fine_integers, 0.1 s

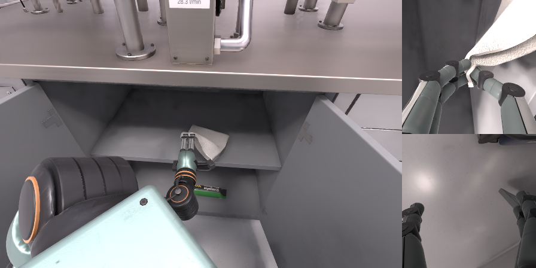R 328 -237 288, 0 0 -100, 0 100 0, 126, tips 0 -75 146, 12 74 147, -12 74 147. L 375 444 481, 67 74 -7, 0 -10 -100, 0, tips 0 10 146, 12 -5 148, -12 -5 147. Head 50 44. Camera 104 63 960, 46 55 -70, 76 -64 0
32783,-23736,28817,-2,-31403,6,12610,0,-7488,14559,1152,7362,14674,-1151,7362,14674,37520,44386,48108,-15871,5520,-6063,0,0,1042,14616,1151,-468,14757,-1152,-533,14720,8701,7692

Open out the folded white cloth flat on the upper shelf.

32790,-23735,28810,-5,-31406,6,12610,0,-7487,14560,1151,7360,14675,-1152,7360,14675,37102,43738,47570,-16287,5649,-5826,0,0,-1498,13226,1152,1598,13666,-1151,1500,13655,8700,7695
